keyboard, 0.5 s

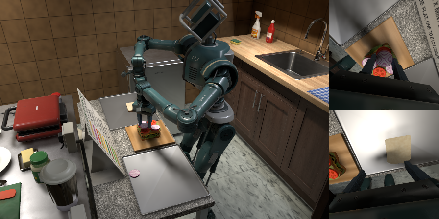R -150 783 1458, 0 100 0, -34 0 94, 110. L -103 811 1182, 0 100 0, -90 0 43, 45. Base. Camera 915, 0 52 85, 100 0 0

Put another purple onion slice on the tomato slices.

L> f11 s1 x1
